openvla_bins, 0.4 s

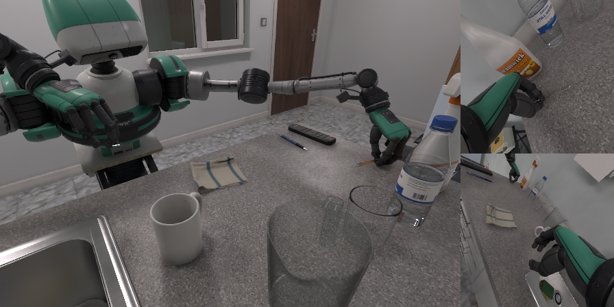R -264 -26 518, 22 88 42, 93 -6 -36, 26, tips 15 26 124, 24 67 126, 6 67 125, -10 41 66, -21 39 59. L 408 20 681, 4 88 48, -41 -42 81, 0, tips 15 -40 123, 23 -49 125, 6 -49 124, -9 -40 58, -21 -40 53. Camera 1282, -2 -87 -49

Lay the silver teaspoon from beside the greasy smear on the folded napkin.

128 128 128 128 128 128 68 128 128 128 128 128 128 128 128 128 128 128 128 128 128 128 124 112 120 128 128 128 0 127 131 129 129 128 128 128 128 128 127 127 128 128 127 127
